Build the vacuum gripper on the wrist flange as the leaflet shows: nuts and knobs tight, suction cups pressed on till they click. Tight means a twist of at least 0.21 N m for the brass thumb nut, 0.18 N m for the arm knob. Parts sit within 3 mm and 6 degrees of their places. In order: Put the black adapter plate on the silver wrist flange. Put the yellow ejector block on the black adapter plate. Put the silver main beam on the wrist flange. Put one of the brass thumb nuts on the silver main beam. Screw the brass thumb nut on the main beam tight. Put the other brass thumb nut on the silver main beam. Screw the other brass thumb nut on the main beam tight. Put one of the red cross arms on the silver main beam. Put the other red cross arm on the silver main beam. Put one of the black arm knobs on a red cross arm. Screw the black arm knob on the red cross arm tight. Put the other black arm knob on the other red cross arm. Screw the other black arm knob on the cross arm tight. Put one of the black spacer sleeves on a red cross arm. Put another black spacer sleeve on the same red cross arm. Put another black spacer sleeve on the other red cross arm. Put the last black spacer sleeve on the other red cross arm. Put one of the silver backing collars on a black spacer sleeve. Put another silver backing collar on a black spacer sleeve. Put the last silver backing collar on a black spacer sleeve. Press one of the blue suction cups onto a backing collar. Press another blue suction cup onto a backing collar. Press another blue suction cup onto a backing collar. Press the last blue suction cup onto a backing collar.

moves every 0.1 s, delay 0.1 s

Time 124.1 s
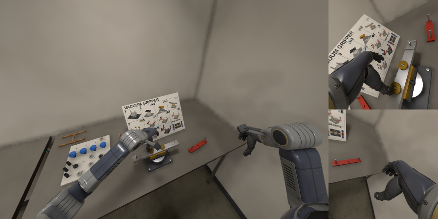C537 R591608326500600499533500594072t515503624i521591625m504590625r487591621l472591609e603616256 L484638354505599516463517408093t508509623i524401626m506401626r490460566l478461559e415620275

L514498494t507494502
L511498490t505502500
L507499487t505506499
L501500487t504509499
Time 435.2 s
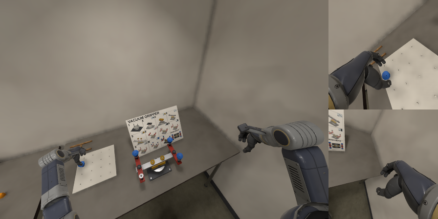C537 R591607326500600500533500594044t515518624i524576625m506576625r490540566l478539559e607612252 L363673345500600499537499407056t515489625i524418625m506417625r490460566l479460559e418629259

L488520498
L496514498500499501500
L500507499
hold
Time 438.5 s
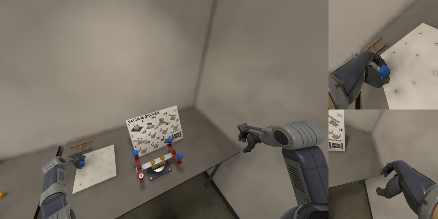C537 R591607326500600500533500594044t515518624i524576625m506576625r490540566l478539559e607612252 L356690345499600500539500408029t516476624i524431625m506432625r490460562l479460556e414626262

Lr500500497l500500498
L500495499
L500488499r500499497l500500498
L504479497
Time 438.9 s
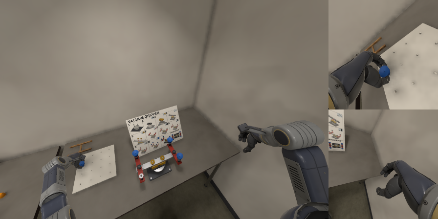C537 R591607326500600500533500594044t515518624i524576625m506576625r490540566l478539559e607612252 L356689345499600500539500408029t516476624i524432625m506432625r490460559l479460554e414626262

L511470494
L522468492r500499499l500499499
L534473490
L542479489
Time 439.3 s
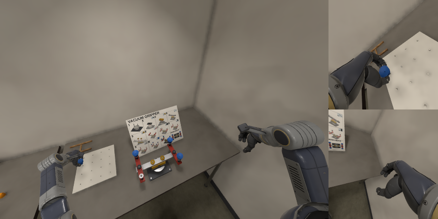C537 R591607326500600500533500594044t515518624i524576625m506576625r490540566l478539559e607612252 L361677343499600500539500408029t516476624i524432625m506432625r490459557l478459552e418629258

L546482488r500499499
L548484488
L548485488
L548485487500500499500
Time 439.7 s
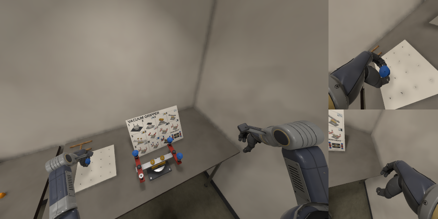C537 R591607326500600500533500594044t515518624i524576625m506576625r490540566l478539559e607612253 L380669338499600500539501408029t516476624i524432625m506432625r490458556l478458551e430635250

L549485487
L549486487
L549487487
L549488488
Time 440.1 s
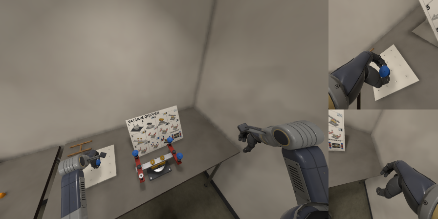C537 R591607327500600500533500594044t515518624i524576625m506576625r490540566l478539559e607612253 L401662333499600501540501408029t516476624i524432625m506432625r490458556l478458551e441637242

L548487489
L548486488
L547485487
L546485486
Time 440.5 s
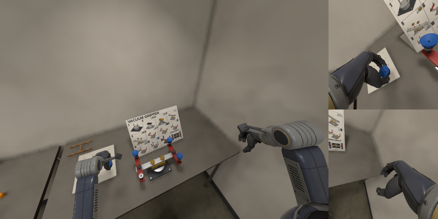C537 R591607327500600500533500594044t515518624i524576625m506576625r490540566l478539559e607612253 L423656328499600500540501408029t516476624i524432625m506432625r490458556l478458551e447637234

L545485486
L546485486
L547486486
L546487486
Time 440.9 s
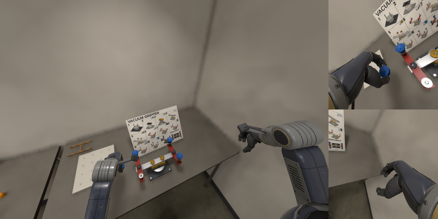C537 R591607327500600500533500594044t515518624i524576625m506576625r490540566l478539559e607612253 L443650322499600500540501408029t516476624i524432625m506432625r490458556l478458551e448637229

L544490487
L538497489t500481495r499499500
L530506491
L519512493
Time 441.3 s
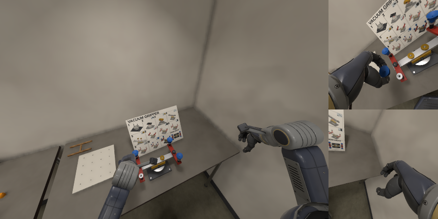C537 R591607327500600500533500594044t515518624i524576625m506576625r490540566l478539559e607612253 L463646317499600501540501408029t515476624i524432625m506432625r490458556l478458551e444637232

L508514496
L501511499
hold
L498501499
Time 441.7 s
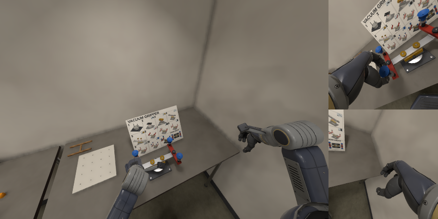C537 R591607327500600500533500594044t515518624i524576625m506576625r490540566l478539559e607612253 L468651315499600500539500408029t515476624i524432625m506432625r490457556l478458551e444637230

hold
hold
hold
hold
L498500498
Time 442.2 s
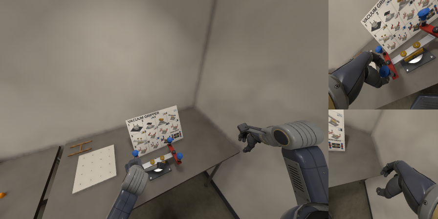C537 R591607327500600500533500594044t515518624i524576625m506576625r490540566l478539559e607612253 L468652315499600500539500408029t515476624i524432625m506432625r490457556l478458551e445637229

hold
hold
hold
L499502500
L499504500
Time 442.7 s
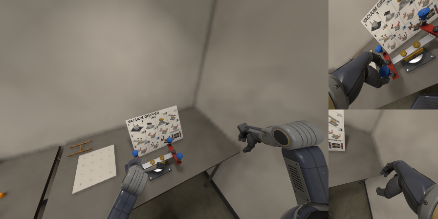C537 R591607327500600500533500594044t515518624i524576625m506576625r490540566l478539559e607612253 L468652315499600500539500408029t515476624i524432625m506432625r490457556l478458551e445637229

L499505500
L499504499t502482495m499510496
L499504499e504499496
L499504499e504499495
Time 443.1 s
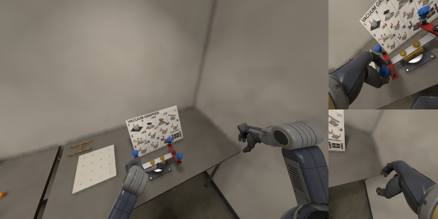C537 R591607327500600500533500594044t515518624i524576625m506576625r490540566l478539559e607612253 L468654315499600500539500408029t515476624i524432625m506432625r490457556l478458551e445637228

Le502499497
hold
L499500499
hold
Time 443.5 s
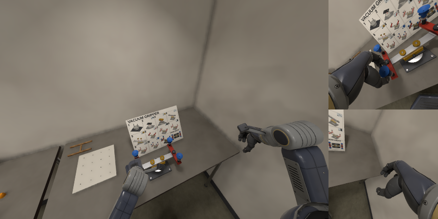C537 R591608327500600500533500594044t515518624i524576625m506576625r490540566l478539559e607612253 L468655316499600500539500408029t515476624i524432625m505432625r490457556l478458551e446636227

hold
L499502499t501478494i499512496m500511496
L500504499t503468489i498517495m500515494
L499505498t503467489m500516494
L499506498t503466488i497517495m500516494
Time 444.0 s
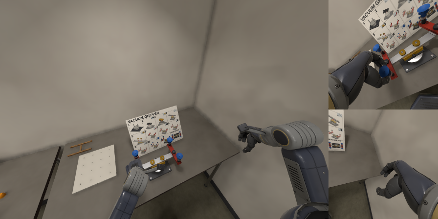C537 R591608327500600500533500594044t515518624i524576625m506576625r490540566l478539559e607612253 L468656316499600500539500408028t515476624i524433625m505433625r490457556l478458551e447636226

hold
hold
L499501500
L499498500
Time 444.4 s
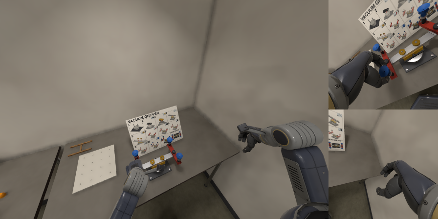C537 R591608327500600500533500594044t515518624i524576625m506576625r490540566l478539559e607612253 L468657316499600501539501408028t515476624i524433625m506433625r490457556l478458551e447636225

L499498499
L499498499
hold
hold
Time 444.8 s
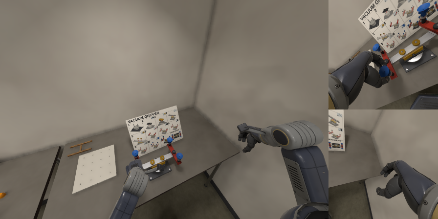C537 R591608327500600500533500594044t515518624i524576625m506576625r490540566l478539559e607612253 L468656315499600500539500408028t515476624i524433625m506433625r490457556l478458551e447636225

Lt502482496i499509498m500509497
Lt500501500i500501500m500501500
Lt500501500i500499500m500499500
Lt500502500i500497500m500497500
Lt500502500i500496500m500496500
Lt500506500i500492500m500492500r500501502l500501501
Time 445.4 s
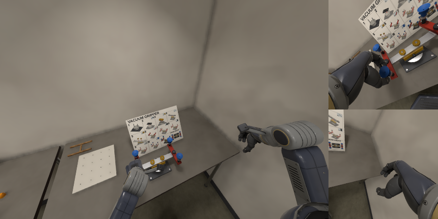C537 R591608327500600500533500594044t515518624i524576625m506576625r490540566l478539559e607612253 L468656315499600500539500408033t515479625i524431625m505431626r490457556l478458551e447636226

Lt500511500i499489500m500488500r500500504l500502504
Lt500508500r500501503l500501503
Lm501495500r501503504l501502503
Li500498500r501502504l501502503
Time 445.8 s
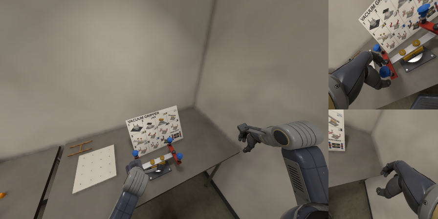C537 R591608327500600500533500594044t515518624i524576625m506576625r490540566l478539559e607612253 L468656316499600500539500408054t514488625i524420625m506419626r490458560l478460554e447636226

Lr500501503l501501503
Lr500500502
L499495499r500500502l501500501
L500488499r500500502l500500501
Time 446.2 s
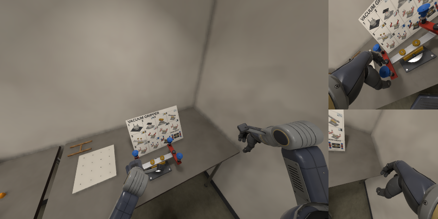C537 R591608327500600500533500594044t515518624i524576625m506576625r490540566l478539559e607612253 L468656316499600500539500408056t514489625i524418625m506418626r490460564l479462558e447636226

L500479495
L500472488r500500501l500499501
L501472475
L502477462
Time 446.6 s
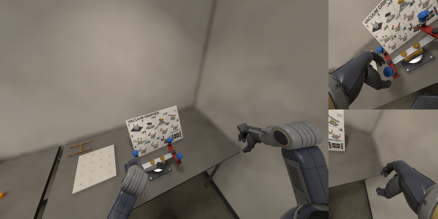C537 R591608327500600500533500594044t515518624i524576625m506576625r490540566l478539559e607612253 L468648313499600500539500408056t514489625i524418625m506418626r490460565l479461559e445637230

L502479460
L500477468
L498478490
L496482520
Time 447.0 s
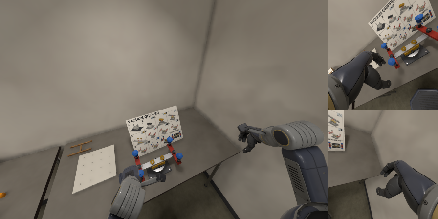C537 R591608327500600500533500594044t515518624i524576625m506576625r490540566l478539559e607612253 L469637299500600501539501408057t514489625i524418625m506418626r490460566l479461559e445636225

L494486535e486502569
L496490533e498498547
L499492524e508497528
L500493516e508497518
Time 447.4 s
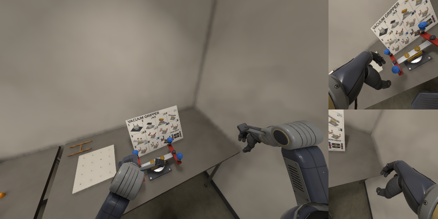C537 R591608327500600500533500594044t515518624i524576625m506576625r490540566l478539559e607612252 L468631309499600500539500408057t514489625i524418625m506418626r490460566l479461559e442637247

L499494511e505498513
L499497506
hold
L498500500
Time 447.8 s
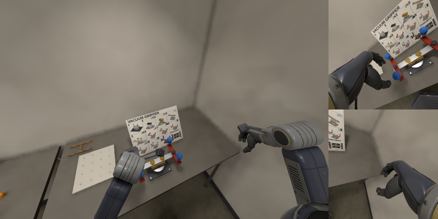C537 R591607327500600500533500594044t515518624i524576625m506576625r490540566l478539559e607612253 L468629316499600500539500408057t514489625i524418625m506418626r490460566l479461559e444636254

hold
hold
L499499498
hold
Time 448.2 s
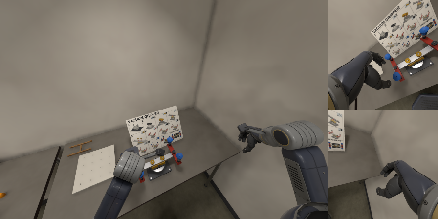C537 R591608327500600500533500594044t515518624i524576625m506576625r490540566l478539559e607612253 L468629316499600500539500408057t514489625i524418625m506418626r490460566l479461559e444636254

hold
hold
hold
hold
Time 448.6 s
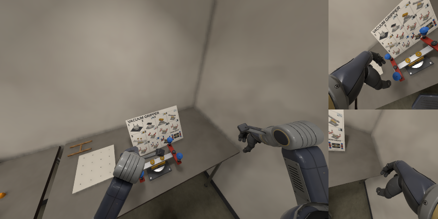C537 R591608327500600500533500594044t515518624i524576625m506576625r490540566l478539559e607612253 L468629316499600500539500408057t514489625i524418625m506418626r490460566l479461559e444636254

hold
hold
hold
hold
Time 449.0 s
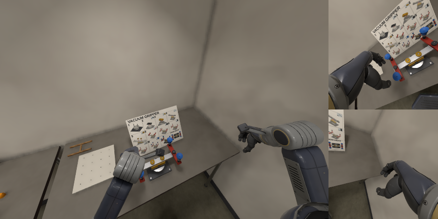C537 R591608327500600500533500594044t515518624i524576625m506576625r490540566l478539559e607612253 L468628316499600500539500408057t514489625i524418625m506418626r490460566l479461559e444636254

done
